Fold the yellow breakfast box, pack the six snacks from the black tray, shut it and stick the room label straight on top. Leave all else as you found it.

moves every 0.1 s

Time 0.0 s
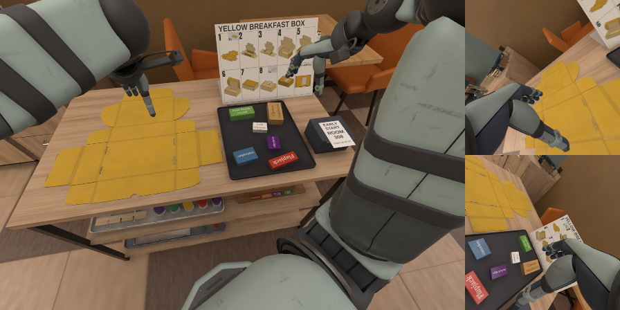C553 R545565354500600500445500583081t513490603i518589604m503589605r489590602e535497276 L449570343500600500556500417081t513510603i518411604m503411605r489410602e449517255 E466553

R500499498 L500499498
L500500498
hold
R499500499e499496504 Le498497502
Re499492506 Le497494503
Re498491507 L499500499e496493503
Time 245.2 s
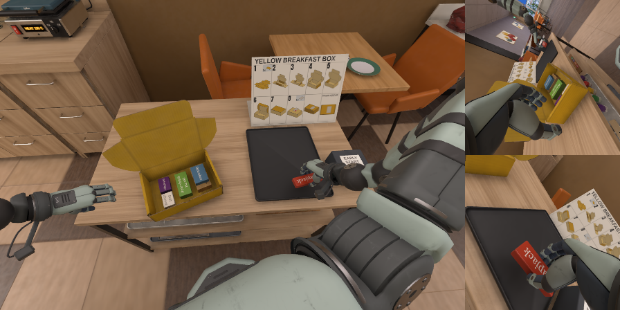C555 R567646328500600500464500593028t514519604i517560605m503560605r489559602e593534304 L410626297504595530411517458048t513491605i518431605m503430605r490430602e393530233 E475555

R472479500500484500500
R469490500500482500500
R468495499500481500500t499522494
R468497499500481501500
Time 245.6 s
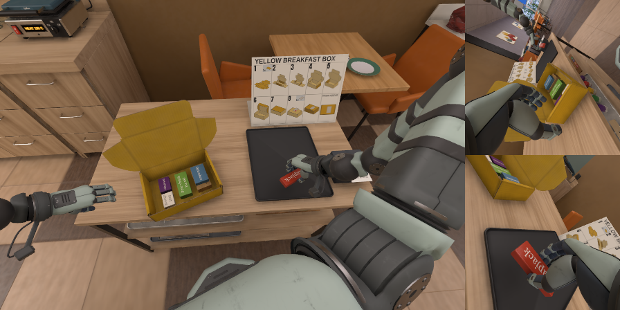C555 R555643328500600500443500582028t514519604i517560605m503560605r489559602e586528305 L410626297504595530411517458048t513491605i518431605m503430605r490430602e393530233 E475555

R469496499500482501500
R469495500500482500500
R469496500500482500500
R469496501500482500500
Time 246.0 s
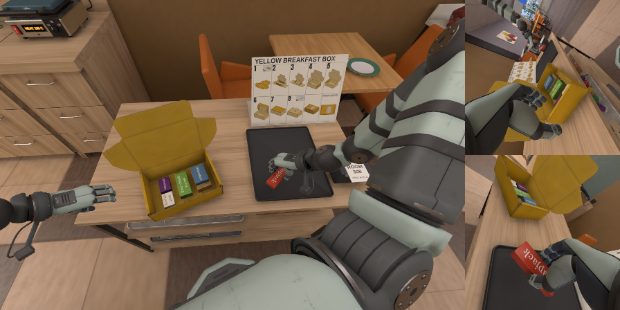C555 R540641328500600500420500560029t513518605i517560605m503560605r489559602e579527309 L410626297504595530411517458048t513491605i518431605m503430605r490430602e393529233 E475555

R469496500500482500500
R469496499500481500500
R469496500500481500500
R468496500500482501500
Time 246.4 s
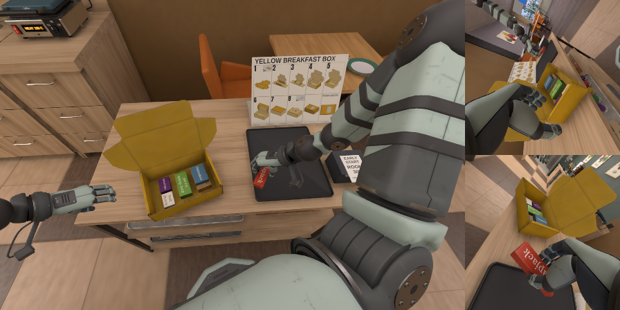C555 R526640329500600500406500535029t513518605i517560605m503560605r489559602e569526312 L410626297504595530411517458048t513491605i518431605m503430605r490430602e393529233 E475555

R468496500500482501500
R468496500500482500500
R471496499500483500500
R482496499500490500500
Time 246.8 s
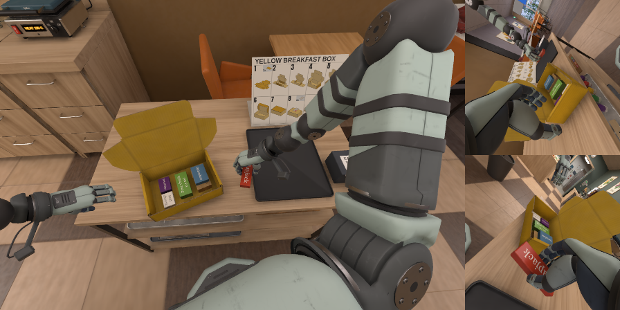C555 R513638329500600500401500510029t513518605i517560605m503560605r489559602e559526315 L410626297504595530411517458048t513491605i518431605m503430605r490430602e393529233 E475555

hold
R500499499
R501500499500500501500
hold
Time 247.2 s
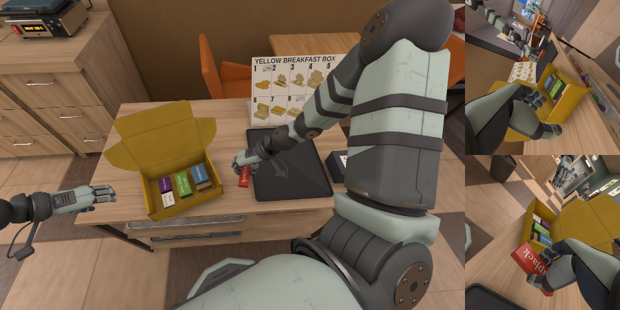C555 R512638329500600500400500510029t513518605i517560605m503560605r489559602e557526315 L410626297504595530411517458048t513491605i518431605m503430605r490430602e393529233 E475555

R498499500500499500500
R481499500500495500500
R462500499501490500500
R453501500500488500500
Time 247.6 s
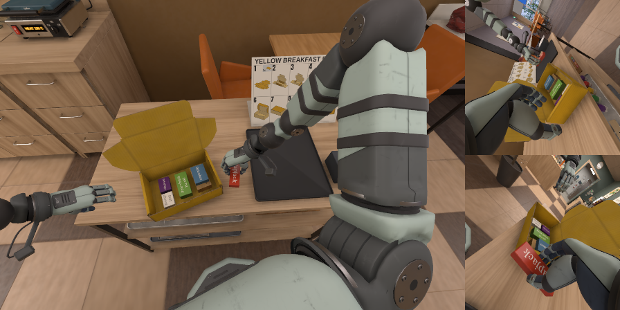C555 R501638329500600500400500499029t513518605i517560605m503560605r489559602e551526317 L410626297504595530411517458048t513491605i518431605m503430605r490430602e393529233 E475555

R451500501500487500500
R451500501500487500500
R452501500500488500500t499523493m500495499
R453500500500488501500
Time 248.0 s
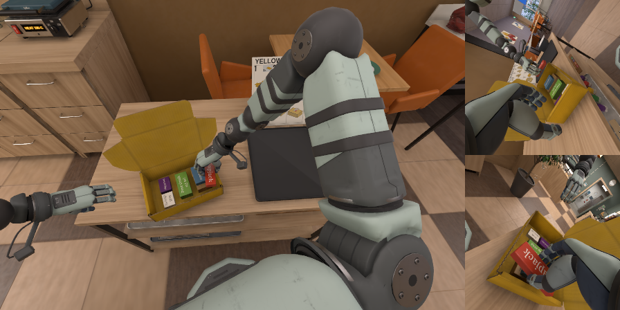C555 R482639330501600499402501483029t513518605i517560605m503560605r489559602e535530318 L410626296504595530411517458048t513491605i518431605m503430605r490430602e393529233 E475555

R453499499501487501500
R452500500501487501500
R453503501500488500500
R463513501500491500500
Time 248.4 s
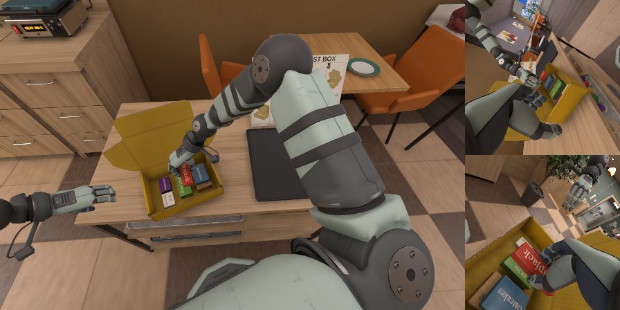C555 R459640330501600500407500462029t512519604i517560605m503560605r489560602e521538318 L410626296504595530411517458048t513491605i518431605m503430605r490430602e393529233 E475555

R476524500500494501500
R489533499500497501500
R498536499
R502529499
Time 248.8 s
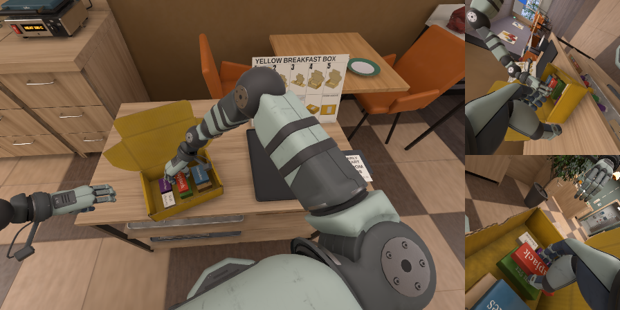C555 R454655330500600499409500459029t512519604i517560605m503560605r489560602e515552320 L410626296504595530411517458048t513491605i518431605m503430605r490430602e393529233 E475555

R502519499
R502508499
Rt502523493r501497499
hold
hold
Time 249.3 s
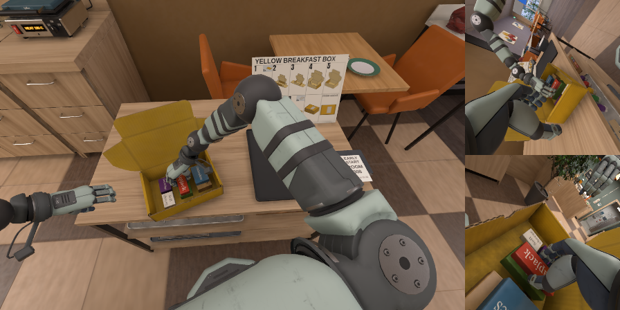C555 R454658330500600500409500459029t512519604i517560605m503560605r490560602e514556320 L410626297504595530411517458048t513491605i518431605m503430605r490430602e393529233 E475555

Rt501512498i500494499m500497500r500498500
Rt499500500i500499500m500499500r499500500
Rt500499500i500501500m500501500
Rr500501500
Rt500500499i500501500m500501500r500502500
Ri500501500m500502500
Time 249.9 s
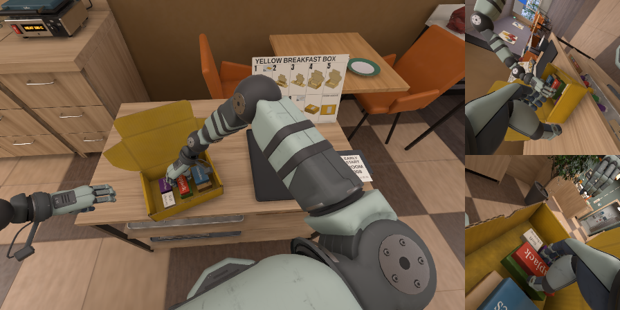C555 R454658330500600500409500459033t512516604i517562605m503561605r489561602e514556320 L410626296504595530411517458048t513491605i518431605m503430605r490430602e393529233 E475555

Rt500495500i500505500m500505500r500505500
Rt500492500i500509500m500508500r500508500
Rr501507500
Rt501496500i500504500
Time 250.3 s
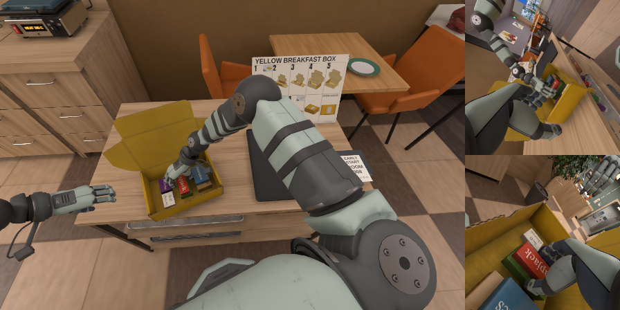C555 R454658330500600500409500459048t512509604i518570606m503569605r489569602e514556320 L410626296504595530411517458048t513491605i518431605m503430605r490430602e393529233 E475555

hold
Rr500501500
R501487500 L502496503501504501500
R501465500 L503489511501511502500
R503450502501498501500 L504484516501516503500
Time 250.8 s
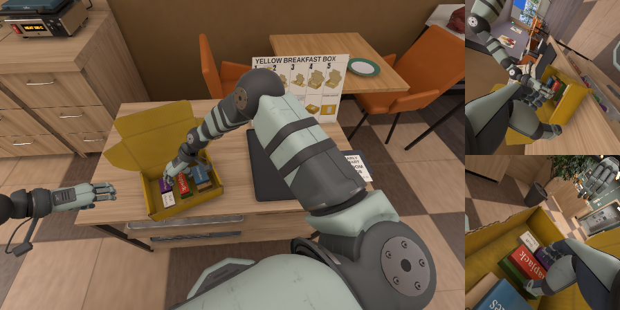C555 R454651330500600500409500459049t512508604i518570606m503570605r490570602e515550319 L410624299505595531408516465048t513491605i518431605m503430605r490430602e394529235 E475555

R506448504501496501500 L505483516502517503500
R513455508501493503500 L505484516502517503500
R521466511503488505500 L504485516502517503500
R527474514504485506500 L504485516502517504500
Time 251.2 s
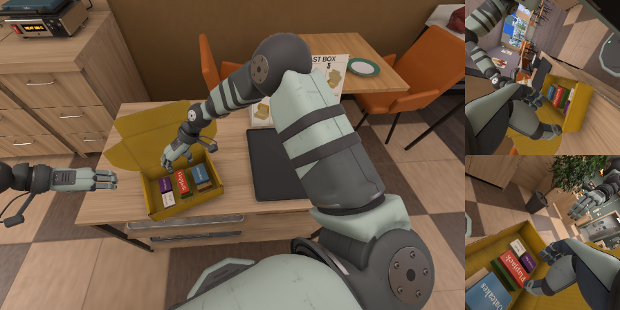C555 R459632334495600503414497449049t513508604i518570606m503570605r490570602e522537317 L412617306509594532401513491048t513491605i518431605m503430605r490430602e397529242 E475555

R528478515504484506500 L504485516501517504500
R527479515504484506500 L505485517501517503500
R527478515504484505500 L504485517502517503500
R528478515505484505500 L502485522502516503500
